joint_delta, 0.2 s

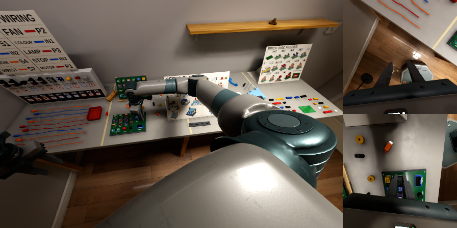R joints 61 26 -78 92 64 -90 11, 604 -112 30, 0 0 -100, -79 61 0, 17. L joints 98 61 -119 118 -97 69 73, 505 355 126, 0 0 -100, 27 -96 0, 50. Torso joints 778. Base. Head -33 54. Camera 119 -38 694, 49 -32 -81, -55 -84 0

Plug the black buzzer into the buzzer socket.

R500500500499501499499510 L500500500501499499501500 B500500500
